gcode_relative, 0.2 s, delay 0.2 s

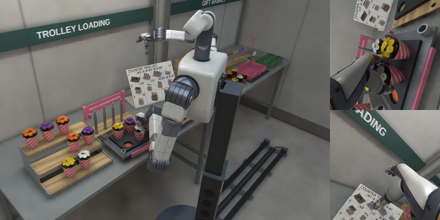R 579 -480 485, 37 -21 -91, 78 -45 43, 96, tips 15 -12 123, 21 106 124, 4 106 125, -13 107 122, -28 104 102. L 380 -52 129, 35 23 -91, -56 83 0, 65, tips 14 -6 125, 23 -85 126, 6 -87 125, -10 -43 56, -22 -42 51. Base. Camera -211 1174 1132, 29 -80 -53, -93 -37 6

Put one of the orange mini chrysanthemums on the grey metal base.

T2 G91 G1 X0.0 Y0.0 Z0.0 A0.0 B0.0 C0.0 S81.6
T2 M100 (thumb) 0.5 1.5 0.0
T2 M100 (index) 0.0 -1.7 0.0
T2 M100 (middle) 0.0 -1.5 0.0
T2 M100 (ring) 0.1 0.5 3.6
T2 M100 (little) 0.1 2.1 4.7
